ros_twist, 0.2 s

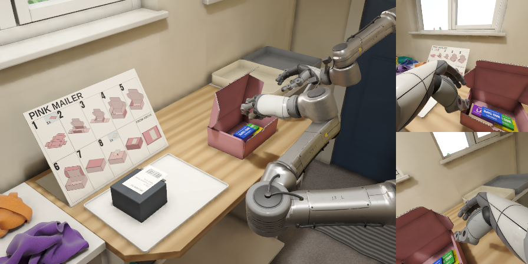R 654 -188 979, 68 52 -52, 65 -76 8, 38, tips 14 24 134, 26 77 136, 7 78 135, -11 44 71. L 624 88 995, 55 -43 -71, -79 -55 -27, 37, tips 14 -24 134, 26 -77 136, 7 -78 135, -11 -43 72. Base. Camera 169 1100 1591, 48 -71 -52, -83 -56 0

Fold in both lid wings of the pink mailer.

right_twist: {linear: {x: 0.024, y: 0.007, z: 0.008}, angular: {x: 0.05, y: -0.11, z: -0.30}}
right_gripper: {position: 0.038}
right_thumb: {thumb_x: 0.000, thumb_y: 0.000, thumb_z: 0.000}
right_index: {index_x: 0.000, index_y: 0.000, index_z: 0.000}
right_middle: {middle_x: 0.000, middle_y: 0.000, middle_z: 0.000}
right_ring: {ring_x: 0.000, ring_y: 0.000, ring_z: 0.000}
left_twist: {linear: {x: 0.056, y: 0.076, z: -0.014}, angular: {x: -0.50, y: -0.15, z: 0.33}}
left_gripper: {position: 0.038}
left_thumb: {thumb_x: 0.000, thumb_y: 0.000, thumb_z: 0.000}
left_index: {index_x: 0.000, index_y: 0.000, index_z: 0.000}
left_middle: {middle_x: 0.000, middle_y: 0.000, middle_z: 0.000}
left_ring: {ring_x: 0.000, ring_y: 0.000, ring_z: 0.000}
cmd_vel: {linear: {x: 0.000, y: 0.000}, angular: {z: 0.00}}
